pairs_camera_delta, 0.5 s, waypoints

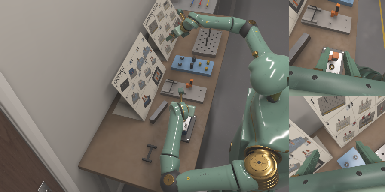R 170 -352 1573, -38 15 91, 74 -54 40, 90. L 203 54 1342, 29 -6 96, 94 22 -27, 33. Base. Camera 1219, -7 -65 -76

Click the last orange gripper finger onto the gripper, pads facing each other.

R: position x=+0 y=+0 z=+0 | L: position x=-18 y=+63 z=-67 rotation rx=+12.2 ry=-1.8 rz=-7.8 grip=+56 | base forward=+0 left=+0 turn_left=+0.0
